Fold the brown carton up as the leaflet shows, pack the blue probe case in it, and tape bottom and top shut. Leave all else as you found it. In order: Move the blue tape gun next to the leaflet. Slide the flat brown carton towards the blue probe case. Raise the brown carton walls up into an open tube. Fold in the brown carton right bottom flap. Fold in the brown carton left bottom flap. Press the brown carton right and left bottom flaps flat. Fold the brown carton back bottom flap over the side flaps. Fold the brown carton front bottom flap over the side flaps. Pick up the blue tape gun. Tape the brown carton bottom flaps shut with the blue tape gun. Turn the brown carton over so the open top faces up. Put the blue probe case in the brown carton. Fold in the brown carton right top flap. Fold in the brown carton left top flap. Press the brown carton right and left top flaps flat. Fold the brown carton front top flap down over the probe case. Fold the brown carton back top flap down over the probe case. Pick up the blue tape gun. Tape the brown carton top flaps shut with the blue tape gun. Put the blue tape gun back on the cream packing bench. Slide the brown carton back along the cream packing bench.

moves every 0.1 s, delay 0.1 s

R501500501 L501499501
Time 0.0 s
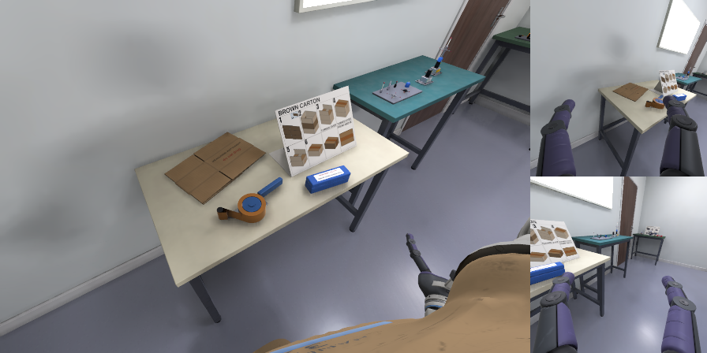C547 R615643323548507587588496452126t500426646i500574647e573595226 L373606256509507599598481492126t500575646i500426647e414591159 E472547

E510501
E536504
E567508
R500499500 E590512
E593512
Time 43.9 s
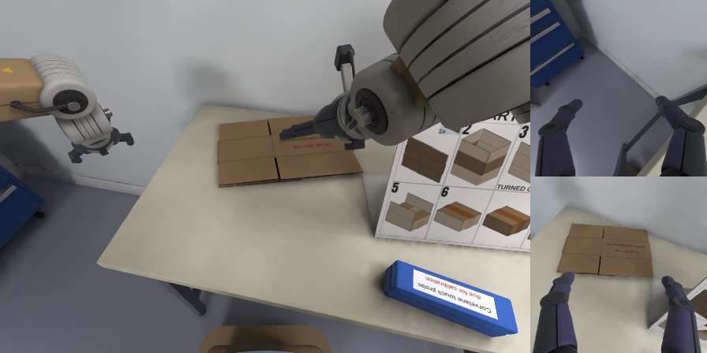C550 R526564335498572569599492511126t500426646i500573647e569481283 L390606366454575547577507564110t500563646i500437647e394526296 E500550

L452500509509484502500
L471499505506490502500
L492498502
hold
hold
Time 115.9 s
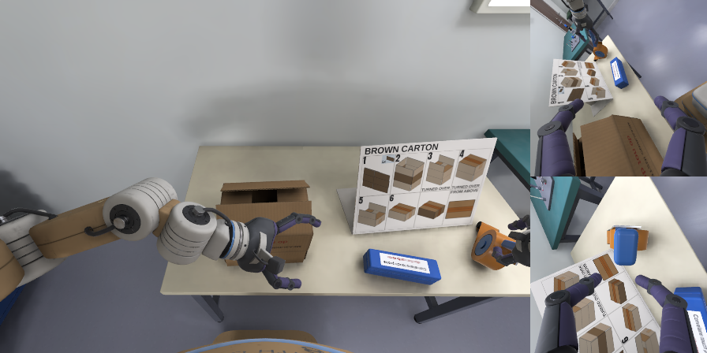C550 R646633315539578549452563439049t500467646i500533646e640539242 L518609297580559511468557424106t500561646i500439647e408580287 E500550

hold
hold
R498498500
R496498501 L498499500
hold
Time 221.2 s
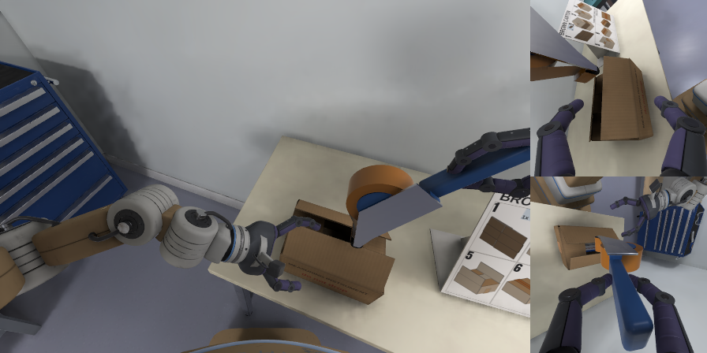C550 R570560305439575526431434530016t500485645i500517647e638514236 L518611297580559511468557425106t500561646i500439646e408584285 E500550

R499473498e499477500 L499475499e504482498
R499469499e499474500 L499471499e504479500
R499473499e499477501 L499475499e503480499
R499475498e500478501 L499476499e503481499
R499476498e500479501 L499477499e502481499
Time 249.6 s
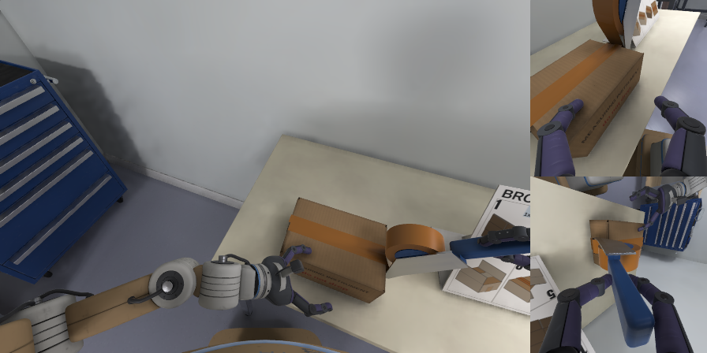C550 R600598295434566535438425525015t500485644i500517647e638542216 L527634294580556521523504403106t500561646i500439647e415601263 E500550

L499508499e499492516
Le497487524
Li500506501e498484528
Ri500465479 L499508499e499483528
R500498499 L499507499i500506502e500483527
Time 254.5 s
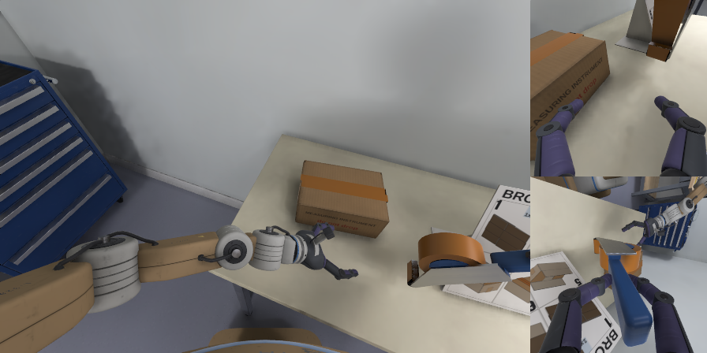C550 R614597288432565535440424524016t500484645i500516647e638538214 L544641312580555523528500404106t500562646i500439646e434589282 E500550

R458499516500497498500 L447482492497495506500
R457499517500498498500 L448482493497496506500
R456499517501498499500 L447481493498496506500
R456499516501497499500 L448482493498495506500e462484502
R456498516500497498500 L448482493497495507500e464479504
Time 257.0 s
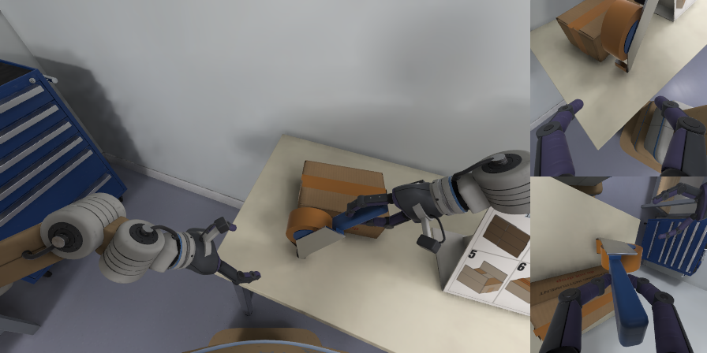C550 R547605315439576521425435515016t500484645i500516647e632533269 L486622304559574531546500411106t500562646i500439646e391582275 E500550

R520512494500501501500
R523512494499501501500
R523514493499501500500i500466477
R521514494499501498500 L499499499
R517512494501500498500t500522491i500468480
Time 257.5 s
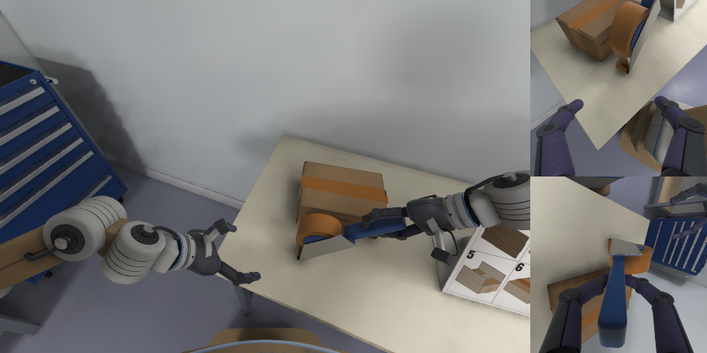C550 R557614312439576521425435517015t500481647i500513645e636536262 L486624304559574531546500411106t500562646i500439646e391583274 E500550

R512508495503497498500
R506503494507494497500t500524489i500471482
R501499493510491496500
R499498493512490496500
R499498494512490496500
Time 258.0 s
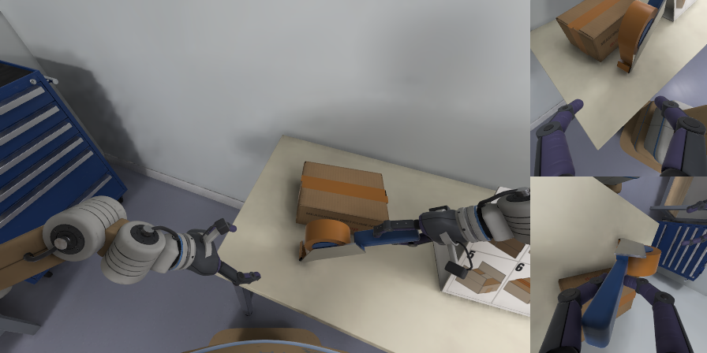C550 R563618309440576524422438502015t500481647i500513643e638538255 L486624304559574531546500411106t500562646i500439646e391583274 E500550

R499498494513489496500
R500498494514488496500
R500498494513487496500i500471484
R500498495511489496500
R499498496507494498500
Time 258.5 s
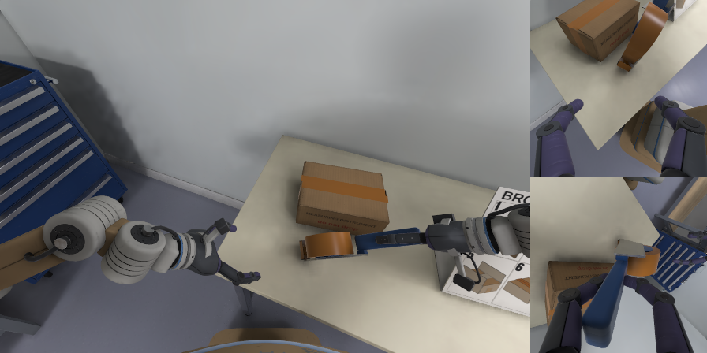C550 R563617307438573529422444473015t500481647i500512643e639539251 L486624304559574531546500411106t500562646i500439646e391583274 E500550

hold
R499499499
hold
R500499499501498499500
R501500497506491497500
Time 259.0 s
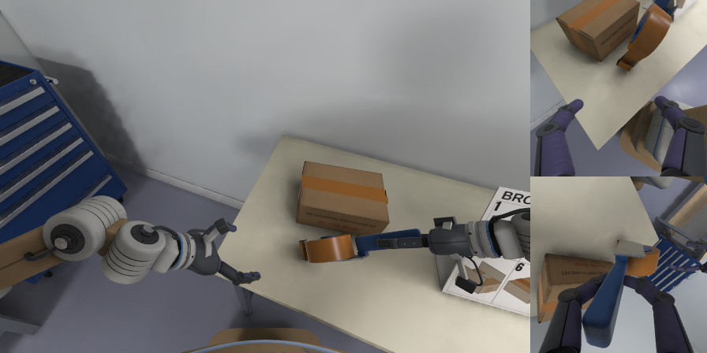C550 R563617306437572530423447464015t500481647i500512643e640539249 L486624304559574531546500411106t500562646i500439646e391583274 E500550

R502501495510485496500
R503501494511482496500t500525489i500472485
R503502495511482496500
R503503496511482495500
R503504495510482494500t500526488i500472485
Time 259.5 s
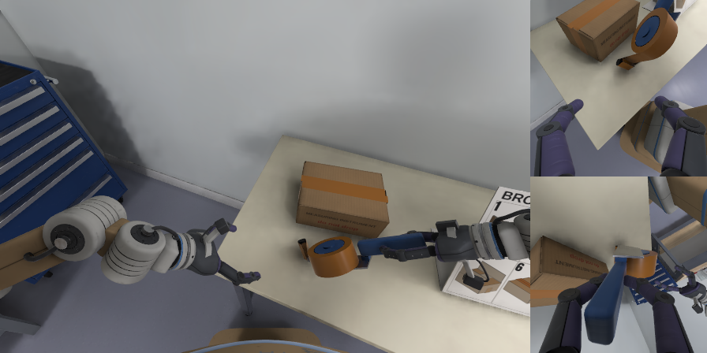C550 R565619304434571524435462435015t500481647i500513644e640539249 L486624304559574531546500411106t500562646i500439646e391583274 E500550

R505505495510482493500
R505506496510482493500
R506509496511482492500
R507511495511483491500
R509513495511484490500
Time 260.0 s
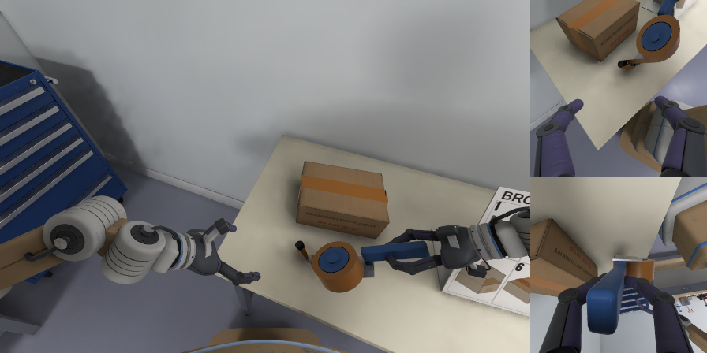C550 R568624302437575517458485410015t500481647i500513644e639539251 L486624304559574531546500411106t500562646i500439646e391583274 E500550

R509516496510486491500
R510520496506490493500
R511524496502493495500
R511527497500496496500
R509528497499498497500
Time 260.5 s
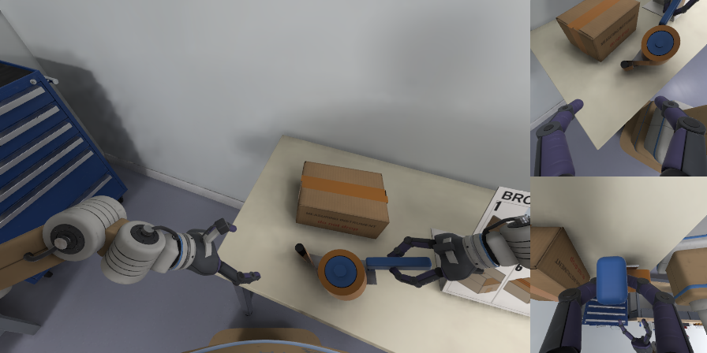C550 R574636300443581514477500403016t500482646i500514645e638541254 L486624304559574531546500411106t500562646i500439646e391583274 E500550

R507528497
R506526497499500499500
R504522498
R502518499
R501515499
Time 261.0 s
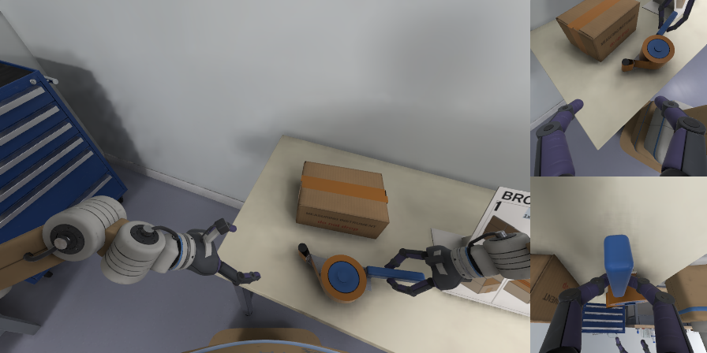C550 R578650299444582512479500402016t500483646i500515645e635547260 L486624304559574531546500411106t500562646i500439646e391583274 E500550

R500513498
hold
R499500499
hold
hold
hold
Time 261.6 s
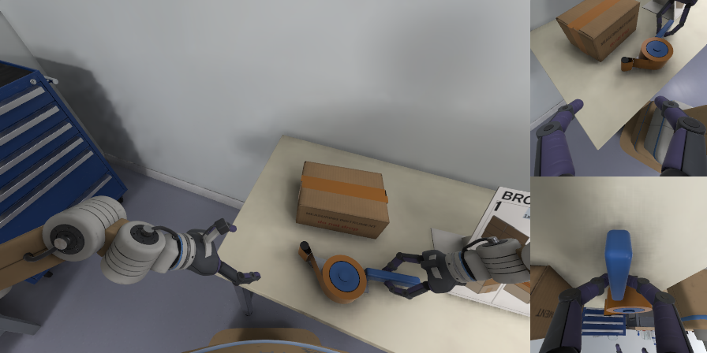C550 R578655299444582512478499402015t500483646i500515645e634551262 L486624304559574531546500411106t500562646i500439646e391583274 E500550

hold
R500499500
hold
Rt500525488i500470485
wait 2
Rt500517493i500480492
Rt500504499i500495499
Rt500498500i500501500
Rt500496500i500503500
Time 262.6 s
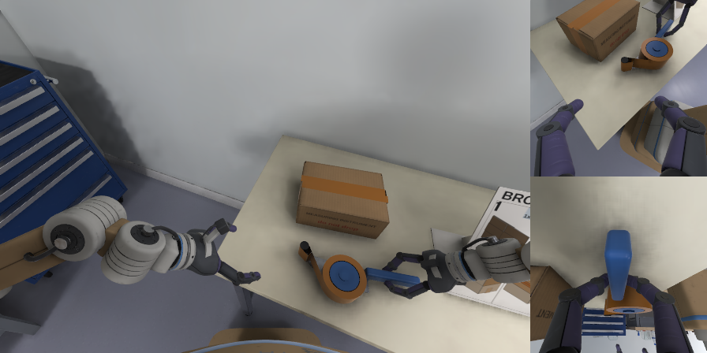C550 R579655300444582512478499402016t500482647i500515645e634551262 L486624304559574531546500411106t500562646i500439646e391583274 E500550

R499499499t500493500i500506500
Rt500484499i500518500
Rt500487499
Rt500492500i500511501
Rt500499500
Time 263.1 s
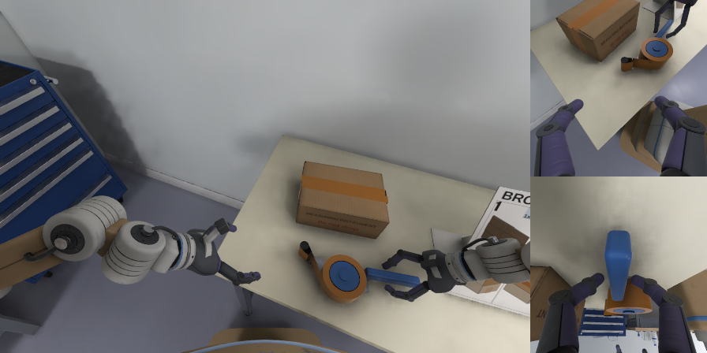C550 R579655300444582512478500402048t500466646i500531646e633551262 L486624304559574531546500411106t500562646i500439646e391583274 E500550

hold
hold
hold
R502482498
R506465497
R506459494500502500500
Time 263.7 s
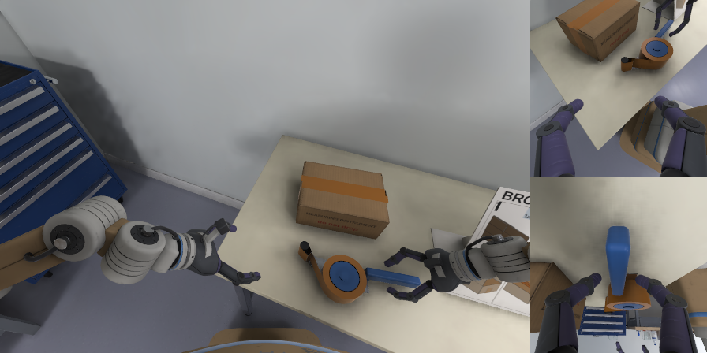C550 R580651299444582512478500402050t500466646i500533647e634549261 L486624304559574531546500411106t500562646i500439646e391583274 E500550

R505462490500506501500
R503467485500513501500
R501470480500520500500
R501470477500524500500e505490445
R501471476500525501500e501492444
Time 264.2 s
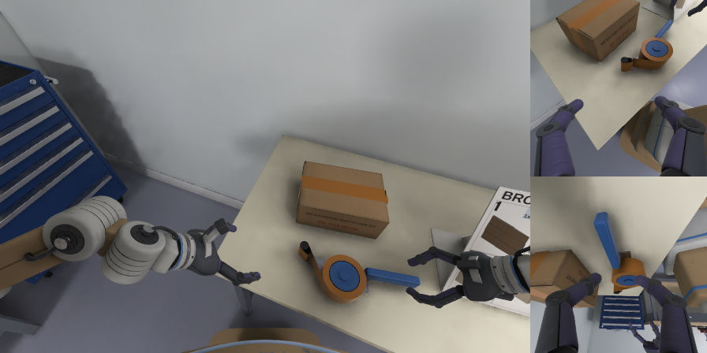C550 R582632292449582526455500410050t500466646i500533647e641539241 L486623304559574531546500411106t500562646i500439646e391583274 E500550

R500472476500525501500e496492446
R499473478500523500500e493491452
R499483486500514500500
hold
hold
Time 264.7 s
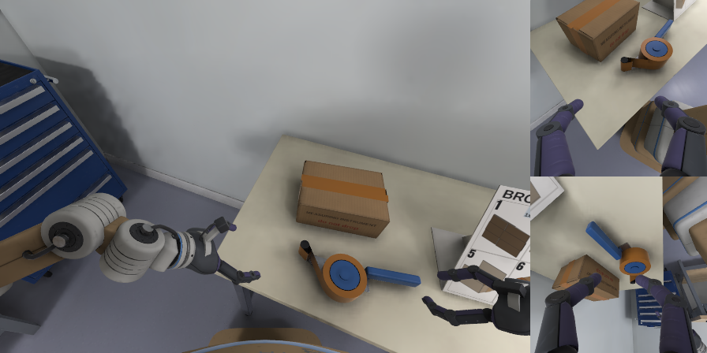C550 R583620283462582542426500432050t500466646i500533647e639534215 L486623305559574531546500411106t500562646i500439646e391582275 E500550

hold
hold
hold
hold
hold
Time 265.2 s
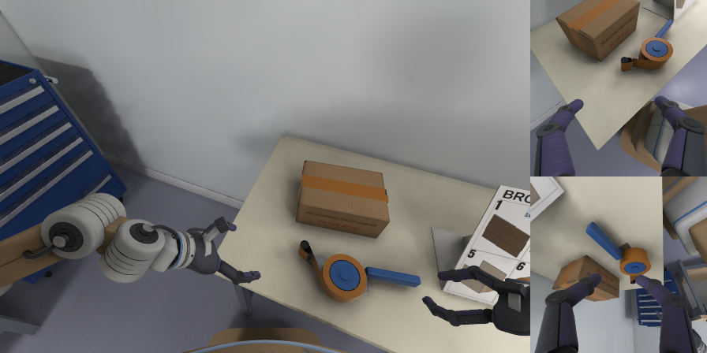C550 R583620283461582542427500432050t500466646i500533647e639534215 L486623304559574531546500411106t500562646i500439646e391582275 E500550

hold
hold
hold
hold
hold
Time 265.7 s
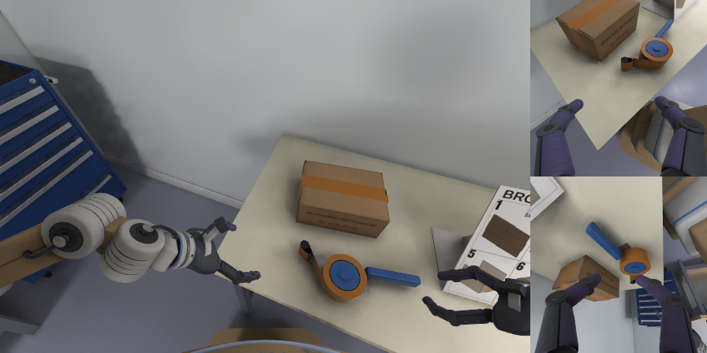C550 R583620283461582542427500432050t500466646i500533647e639534215 L486623304559574531546500411106t500562646i500439646e391582275 E500550

hold
hold
hold
hold
hold
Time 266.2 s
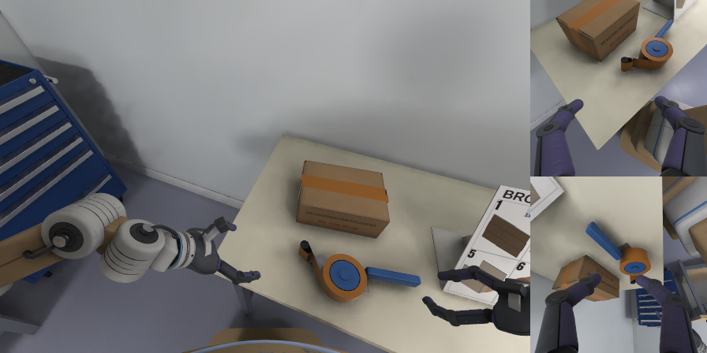C550 R583620283461582542427500432050t500466646i500533647e639534215 L486623304559574531546500411106t500562646i500439646e391582275 E500550

done
